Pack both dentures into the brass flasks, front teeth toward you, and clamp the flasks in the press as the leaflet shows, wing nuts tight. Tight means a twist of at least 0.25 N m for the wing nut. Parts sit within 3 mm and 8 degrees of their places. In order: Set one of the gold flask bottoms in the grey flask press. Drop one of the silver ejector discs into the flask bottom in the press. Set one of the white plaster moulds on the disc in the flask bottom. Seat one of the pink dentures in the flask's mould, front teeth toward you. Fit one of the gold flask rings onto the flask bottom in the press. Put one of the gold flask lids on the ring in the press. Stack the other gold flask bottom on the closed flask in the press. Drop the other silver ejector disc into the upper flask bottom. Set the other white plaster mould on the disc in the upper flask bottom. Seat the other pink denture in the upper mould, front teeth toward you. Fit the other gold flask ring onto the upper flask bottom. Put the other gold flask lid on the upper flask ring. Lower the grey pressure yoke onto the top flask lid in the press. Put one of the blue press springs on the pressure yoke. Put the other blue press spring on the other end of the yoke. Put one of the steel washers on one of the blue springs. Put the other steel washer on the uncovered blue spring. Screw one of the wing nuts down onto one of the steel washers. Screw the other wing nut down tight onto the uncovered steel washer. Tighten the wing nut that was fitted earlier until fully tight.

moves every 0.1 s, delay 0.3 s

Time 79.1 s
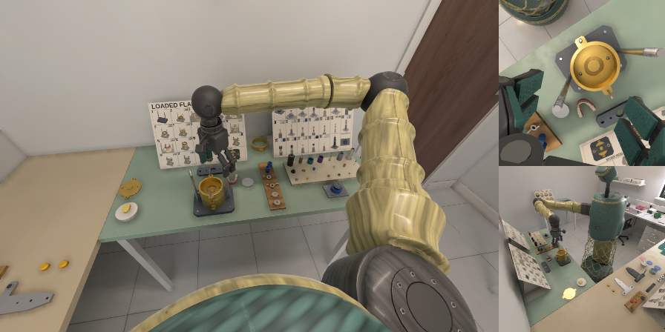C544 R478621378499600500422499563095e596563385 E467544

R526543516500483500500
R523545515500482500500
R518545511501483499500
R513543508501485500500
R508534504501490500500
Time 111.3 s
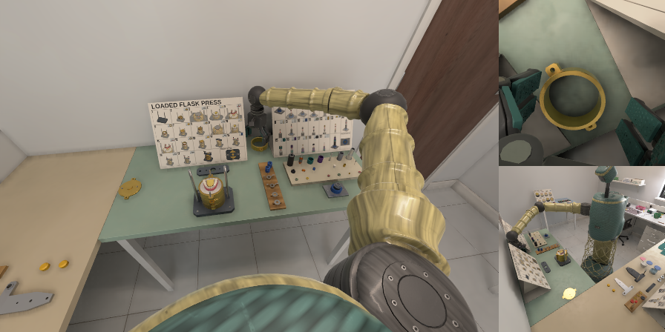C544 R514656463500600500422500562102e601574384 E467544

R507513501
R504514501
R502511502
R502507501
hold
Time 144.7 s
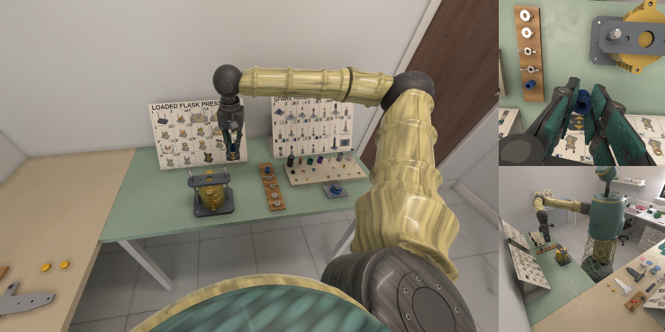C544 R487613394500600500400500508018e608560380 E467544

R457492469500492500500e457489514
R457498469500492500500
R461506472499493500500
R468512477499495501500
R480516485500497501500
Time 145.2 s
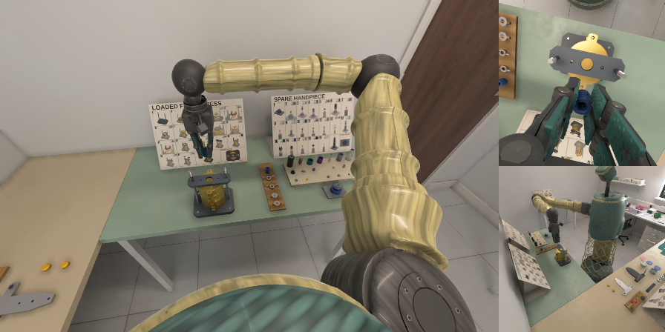C544 R465607378501600501400501493018e586553387 E467544

R490517492
R496511497
hold
hold
hold
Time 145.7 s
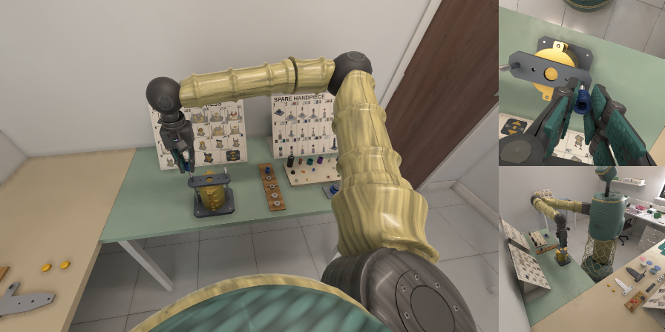C544 R453614370500600500401500486018e570553391 E467544

hold
R501500500
R501500501
hold
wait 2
R500502500
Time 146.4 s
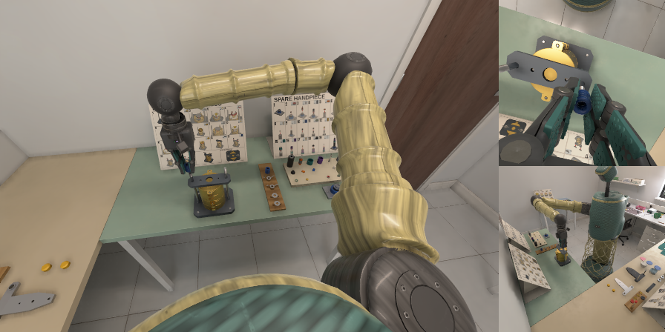C544 R453614370500600500401500486018e571553391 E467544

R499505500
R499507500
R499509499
R500514499501500500500e498509502
R500519500
R499521500
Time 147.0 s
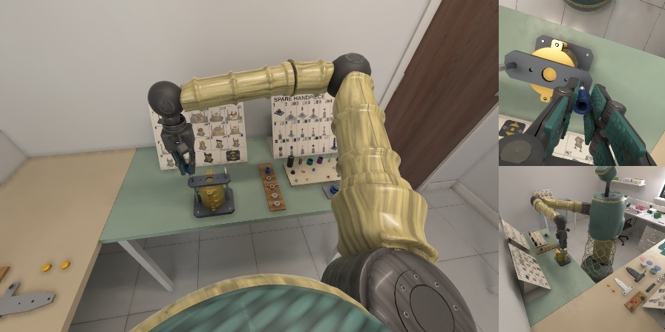C544 R453617370500600500401500486018e570554392 E467544

R499519499
R499522499
R499518501
R499504500
R499501499
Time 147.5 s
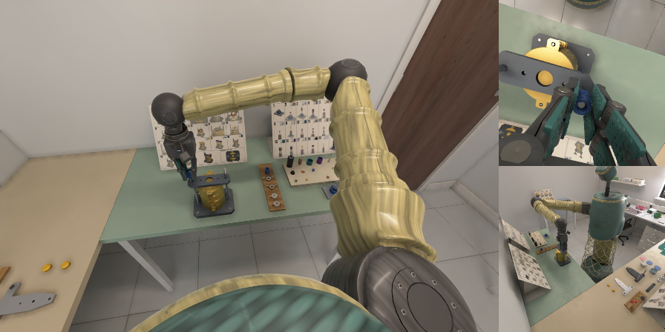C544 R453626370500600502401501486018e569559393 E467544

hold
hold
R499501500500499500514
R499501500500499499511
R500501500500500499500
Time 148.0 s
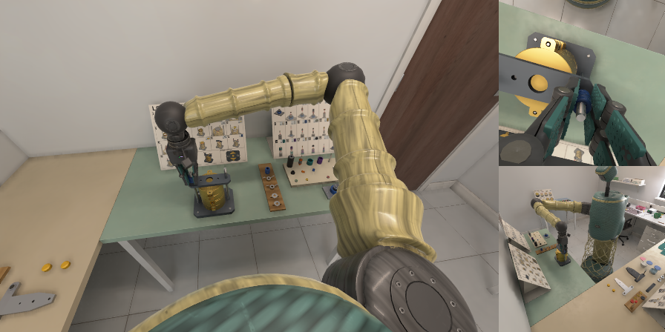C544 R453629370500600501401500486018e569559393 E467544

hold
hold
hold
hold
hold
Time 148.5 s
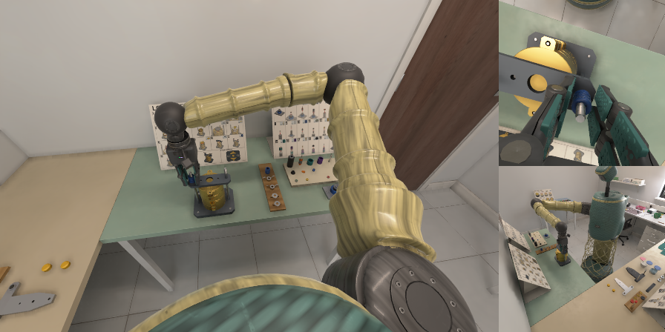C544 R453629370501600501401501486029e569559393 E467544

hold
R499499499
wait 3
R500490500
R500478500
R500466499e503488497
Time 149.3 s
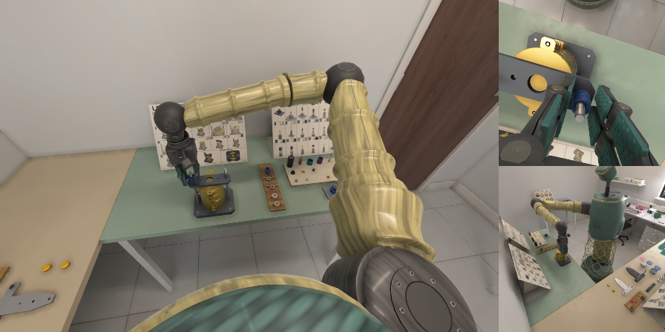C544 R453629370501600501401501486029e569559393 E467544

R501462500500500500505e504487497
R510464506e514488495
R522471512
R534481518
R542488523
